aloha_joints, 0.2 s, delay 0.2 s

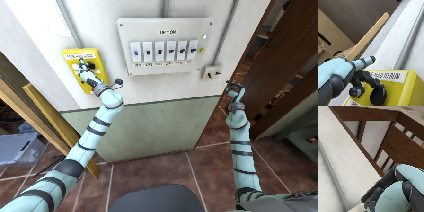R joints 5 17 23 109 -129 -2 -141, 490 -432 1217, 91 34 25, 18 -85 50, 0, tips 18 37 67, 15 40 104, 5 37 62. L joints 41 15 -23 94 -57 -84 159, 591 216 1301, 96 14 23, 24 -80 -55, 0, tips 45 -73 75, 25 -44 106, 5 -37 62. Torso joints 364. Camera 84 -12 1500, 71 -12 -69, -16 -99 1
[0.710, 0.259, -0.402, 1.642, -1.000, -1.460, 2.772, 0.00, 0.045, -0.073, 0.075, 0.025, -0.044, 0.106, 0.005, -0.037, 0.062, 0.090, 0.302, 0.396, 1.907, -2.250, -0.041, -2.455, 0.00, 0.018, 0.037, 0.067, 0.015, 0.040, 0.104, 0.005, 0.037, 0.062, 0.364]

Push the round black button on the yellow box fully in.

[0.715, 0.252, -0.407, 1.626, -1.002, -1.461, 2.775, 0.00, 0.027, -0.039, 0.066, 0.013, -0.026, 0.098, 0.005, -0.036, 0.063, 0.245, 0.057, 0.427, 1.731, -2.388, -0.285, -2.618, 0.00, 0.018, 0.037, 0.068, 0.014, 0.040, 0.104, 0.005, 0.037, 0.062, 0.364]
